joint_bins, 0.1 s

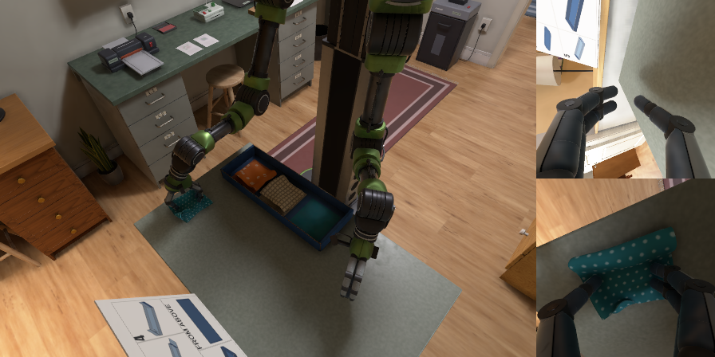R joints -14 22 79 -18 -66 -150, 652 -88 21, 0 0 -100, -97 23 0, 66, tips 0 -42 145, 12 41 147, -12 41 146. L joints 37 1 116 5 -91 -12, 533 535 123, 83 37 -42, -38 -17 -91, 22, tips 0 20 146, 12 -19 147, -12 -19 147. Torso joints 623. Base. Camera 848 657 950, -39 -51 -77, -74 67 -7

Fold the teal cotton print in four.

130 127 129 130 128 124 134 128 128 128 128 128 128 128 128 128 128 128 128 128 128 128 46 128 128 128 128 128 128 128 128 128 128 128 128 128
